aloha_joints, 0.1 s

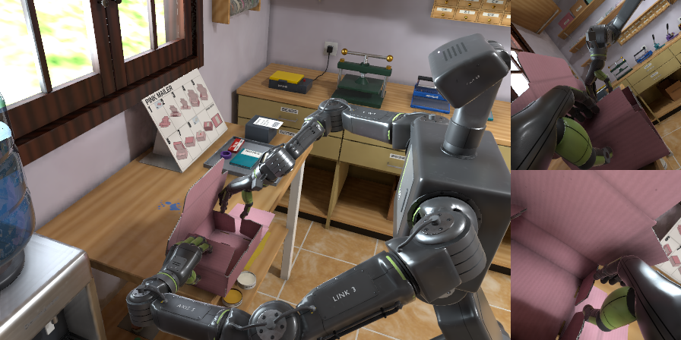R joints 79 36 -95 108 39 -76 90, 518 -107 906, 4 5 -100, 99 -14 3, 49, tips 16 29 124, 20 91 128, 4 93 126, -12 98 121, -27 98 106. L joints 56 29 -60 44 -36 84 77, 531 120 903, -6 -70 -71, 7 70 -71, 56, tips 15 -12 124, 21 -82 125, 4 -83 125, -13 -82 122, -27 -84 110. Torso joints 436. Base. Camera 219 821 1644, 22 -83 -52, -96 -29 5
[0.979, 0.514, -1.043, 0.768, -0.621, 1.458, 1.348, 0.58, 0.015, -0.012, 0.124, 0.021, -0.082, 0.125, 0.004, -0.083, 0.125, -0.013, -0.082, 0.122, -0.027, -0.084, 0.110, 1.376, 0.634, -1.653, 1.892, 0.677, -1.320, 1.571, 0.51, 0.016, 0.029, 0.124, 0.020, 0.091, 0.128, 0.004, 0.093, 0.126, -0.012, 0.098, 0.121, -0.027, 0.098, 0.106, 0.436, 0.000, 0.000, 0.000]

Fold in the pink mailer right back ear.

[0.981, 0.510, -1.044, 0.762, -0.622, 1.460, 1.347, 0.59, 0.015, -0.012, 0.124, 0.021, -0.082, 0.125, 0.003, -0.084, 0.126, -0.012, -0.082, 0.122, -0.027, -0.084, 0.110, 1.368, 0.631, -1.658, 1.881, 0.683, -1.314, 1.566, 0.72, 0.015, 0.003, 0.124, 0.021, 0.094, 0.125, 0.004, 0.091, 0.125, -0.012, 0.091, 0.121, -0.027, 0.094, 0.108, 0.436, 0.000, 0.000, 0.000]
